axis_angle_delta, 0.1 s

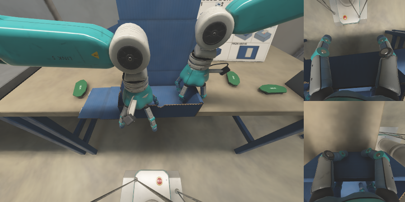R 416 -133 826, 0 -1 -100, -72 69 0, 39, tips 0 -29 122, 30 0 122, 0 24 121, -25 0 121. L 344 38 813, -1 0 -100, -63 77 0, 126, tips 0 72 123, 73 0 123, 0 -72 124, -72 0 123. Base. Head 0 50. Camera 152 0 1108, 64 0 -77, 0 -100 0

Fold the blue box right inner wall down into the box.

right position: 0.1 0.2 0.1; rotation: 0.96 0.22 0.17 0.3; gripper: 2.4; thumb: 0.0 1.0 -0.4; index: -1.6 -0.1 -0.5; middle: 0.1 -0.7 -0.2; ring: 0.7 -0.1 -0.2
left position: -0.1 0.2 -0.9; rotation: 0.00 0.99 -0.14 2.1; gripper: 12.6; index: -0.1 0.0 0.0; middle: 0.0 -0.1 0.0; ring: 0.3 0.0 0.1
